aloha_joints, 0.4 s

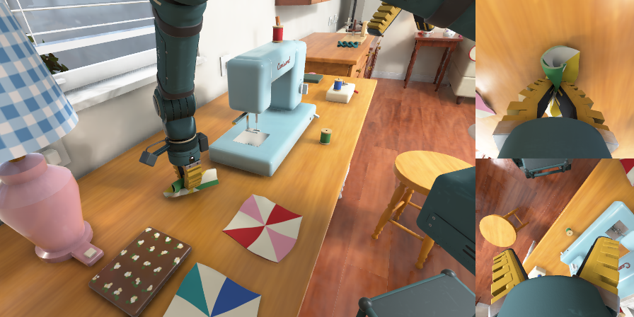R joints -28 30 4 107 -23 56 47, 464 21 314, 0 0 -100, 0 100 0, 87. L joints 42 49 5 89 -35 34 -80, 489 502 26, 0 0 -100, 93 37 0, 1. Torso joints 117. Camera -21 513 402, 81 -21 -54, -28 -96 -4
[0.737, 0.855, 0.081, 1.552, -0.615, 0.594, -1.390, 0.01, -0.485, 0.522, 0.070, 1.866, -0.402, 0.983, 0.812, 1.00, 0.117]

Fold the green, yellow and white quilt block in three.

[0.699, 0.787, 0.001, 1.700, -0.687, 0.326, -1.292, 0.01, -0.485, 0.523, 0.070, 1.865, -0.402, 0.984, 0.812, 1.00, 0.117]
